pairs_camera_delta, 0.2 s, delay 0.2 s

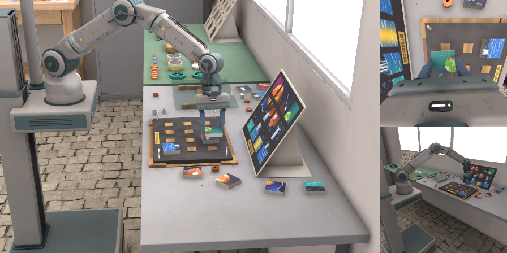R 77 9 1777, 4 97 22, -99 7 -15, 55. Base. Camera 822, 0 -91 -41

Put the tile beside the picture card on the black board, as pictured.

position x=-2 y=+31 z=-19 rotation rx=-0.1 ry=+4.3 rz=+2.1 grip=-10 | base forward=+0 left=+0 turn_left=+0.0
